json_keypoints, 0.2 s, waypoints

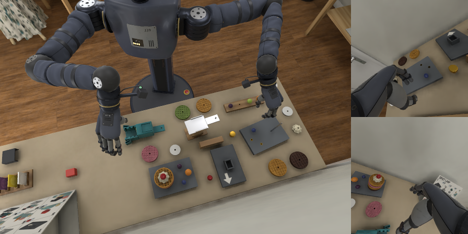R 568 10 261, 0 0 -100, 100 0 0, 96, tips 15 -12 123, 21 106 124, 4 106 125, -13 107 122, -28 104 102. L 334 552 109, 1 0 -100, -80 -61 -1, 35, tips 15 -22 125, 24 -72 126, 6 -72 126, -10 -40 66, -21 -39 60. Camera 746 233 932, -37 -6 -92, -13 99 -2
{"right": {"points": [568.1, 10.2, 381.5, 510.0, 10.2, 261.5, 626.0, 10.2, 261.5], "thumb": [14.9, -11.9, 123.1], "index": [21.1, 105.6, 124.2], "middle": [3.9, 106.2, 125.3], "ring": [-12.6, 106.7, 121.6], "little": [-28.2, 104.3, 102.2]}, "left": {"points": [333.5, 551.8, 228.7, 312.4, 535.5, 108.5, 356.2, 568.8, 108.9], "thumb": [14.7, -21.8, 124.8], "index": [23.9, -71.9, 125.7], "middle": [6.5, -71.7, 125.6], "ring": [-10.2, -40.4, 66.1], "little": [-21.4, -38.7, 59.8]}}

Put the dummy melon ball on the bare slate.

{"right": {"points": [568.3, 10.0, 380.8, 510.2, 10.0, 260.8, 626.2, 10.0, 260.8]}, "left": {"points": [286.7, 561.4, 229.4, 266.0, 540.3, 109.3, 308.0, 582.7, 109.4], "thumb": [14.7, -18.6, 124.8], "index": [23.9, -75.1, 125.8], "middle": [6.5, -74.9, 125.6], "ring": [-10.3, -40.2, 65.5], "little": [-21.2, -38.6, 59.8]}}
